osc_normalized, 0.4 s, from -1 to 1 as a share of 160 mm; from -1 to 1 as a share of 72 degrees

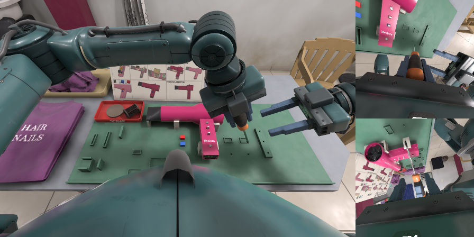R 331 -230 210, 1 84 -55, -100 1 0, 50. L 329 -151 223, 2 -48 -88, 12 -87 48, 29. Base. Head 0 52. Camera 105 0 508, 62 0 -78, 0 -100 0

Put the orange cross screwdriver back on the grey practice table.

[0.000, 0.000, 0.000, 0.000, 0.000, 0.000, 0.09, 0.002, -0.090, -0.081, -0.143, -0.025, -0.086, 1.00, 0.000, 0.000, 0.000, 0.000, 0.000]
